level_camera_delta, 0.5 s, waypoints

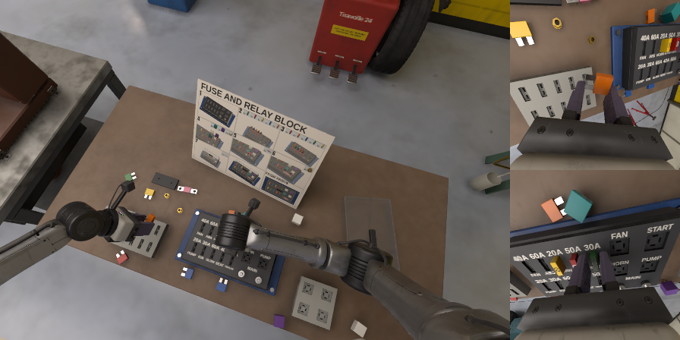R -50 744 67, 0 100 0, 95 0 -32, 19. L -323 710 106, 43 90 8, 77 -32 -56, 33. Base. Head -11 69. Camera 1660, 0 93 36, 100 0 0

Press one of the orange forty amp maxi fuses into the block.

R441441507497474539500 L593466436462435459467 B500500500 E500500
